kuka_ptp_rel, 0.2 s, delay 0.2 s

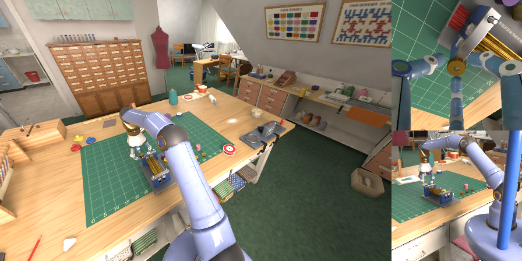R joints 6 50 27 57 -21 77 -170, 652 70 110, 0 0 -100, -99 -13 0, 36, tips 0 -26 146, 23 13 146, -23 13 147. Torso joints 530. Camera 15 106 690, 68 -42 -60, -52 -85 0

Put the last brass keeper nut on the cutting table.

PTP_REL {A1 -1.03, A2 -0.51, A3 -2.23, A4 0.19, A5 1.80, A6 -0.29, A7 11.12}
GRIP(37.1)
